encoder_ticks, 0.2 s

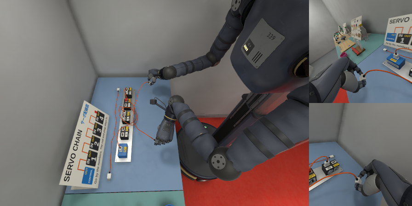R joints -1 13 -22 102 -34 -87 96, 467 -274 859, 25 -6 -97, 33 -93 14, 7, tips 15 31 124, 15 60 126, 6 45 64, -10 42 57, -21 42 52. L joints 43 20 -89 92 11 -111 149, 465 137 860, 24 6 -97, -32 -94 -14, 6, tips 15 -32 125, 15 -61 126, 6 -45 64, -10 -42 57, -22 -41 52. Torso joints 839. Base. Camera 517 409 1560, -7 -59 -81, -100 9 2
2037,2193,1802,3208,1657,1055,3143,7,15,31,124,15,60,126,6,45,64,-10,42,57,-21,42,52,2542,2279,1033,3100,2178,790,3739,6,15,-32,125,15,-61,126,6,-45,64,-10,-42,57,-22,-41,52,839,0,0,2048

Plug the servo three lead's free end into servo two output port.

2059,2194,1793,3197,1674,1026,3245,0,16,39,122,16,52,123,6,45,64,-10,42,57,-21,41,52,2527,2242,1073,3067,2170,779,3812,0,16,-40,122,17,-52,123,6,-45,63,-10,-42,56,-22,-41,52,838,0,0,2048
